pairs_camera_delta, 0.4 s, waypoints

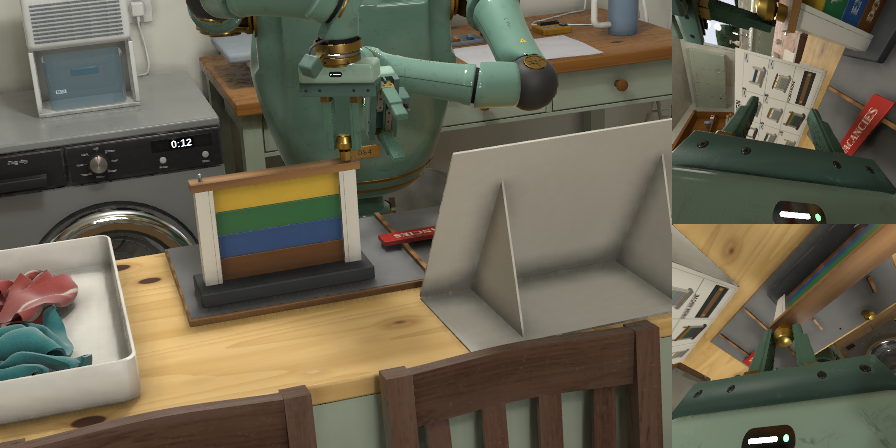R 12 -122 1650, 7 93 35, -97 -3 25, 26. L 98 -140 1755, 26 60 -76, -1 79 62, 69. Camera 1550, -7 -93 -35

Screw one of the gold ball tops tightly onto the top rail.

R: position x=+0 y=+0 z=+0 rotation rx=+2.5 ry=+34.4 rz=+13.0 grip=-4 | L: position x=+0 y=+0 z=+0
